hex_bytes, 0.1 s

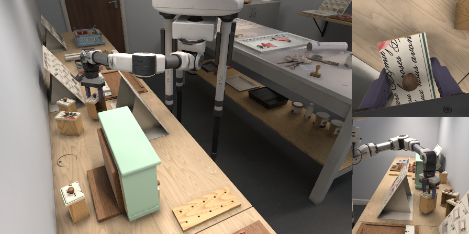R -418 607 1087, -3 99 -12, -96 0 27, 57. Base. Camera 718, 0 55 83, 100 0 0

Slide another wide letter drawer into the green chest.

80A8077BF80080080093B800800800
